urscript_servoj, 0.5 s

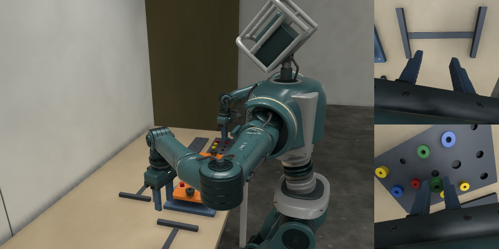R joints 77 80 -94 108 -97 74 -148, 383 -406 77, 0 2 -100, 7 100 2, 21. L joints 113 93 -114 131 -92 89 -148, 304 366 167, 0 0 -100, 12 99 0, 47. Torso joints 430. Base. Camera -129 1049 699, 42 -84 -34, -90 -44 -4
servoj([1.3479, 1.3989, -1.6454, 1.8834, -1.6871, 1.2946, -2.5750]) # right
rq_move(206) # right
servoj([1.9666, 1.6153, -1.9972, 2.2885, -1.6022, 1.5530, -2.5802]) # left
rq_move(147) # left
set_torso([0.430])
set_base([0.000, 0.000, 0.0000])

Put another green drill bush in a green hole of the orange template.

servoj([1.4137, 1.2565, -1.5779, 2.0491, -1.6797, 1.4499, -2.3202]) # right
rq_move(233) # right
set_base([0.000, 0.000, 0.0002])
